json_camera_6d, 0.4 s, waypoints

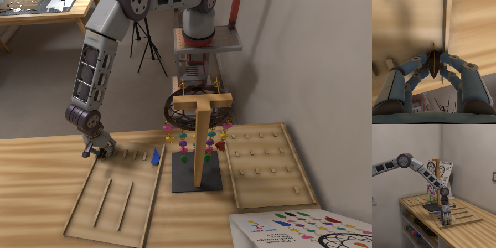R -356 111 799, -11 54 83, -98 -18 -2, 24, tips 19 -20 147, 18 20 147, -18 20 147, -18 -20 147. Base. Camera 1551, -2 -56 -83
{"arm": {"position": [-0.356, 0.111, 0.799], "rotation": [-0.139, 0.821, -0.553, -0.984, -0.178, -0.016], "gripper": 0.024, "thumb": [0.019, -0.020, 0.147], "index": [0.018, 0.020, 0.147], "middle": [-0.018, 0.020, 0.147], "ring": [-0.018, -0.020, 0.147]}, "base": [0.000, 0.000, 0.000]}

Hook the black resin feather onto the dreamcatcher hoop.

{"arm": {"position": [-0.354, 0.112, 0.800], "rotation": [-0.141, 0.821, -0.554, -0.984, -0.179, -0.015], "gripper": 0.024, "thumb": [0.019, -0.020, 0.147], "index": [0.018, 0.020, 0.146], "middle": [-0.018, 0.019, 0.147], "ring": [-0.018, -0.019, 0.147]}, "base": [0.000, 0.000, 0.000]}
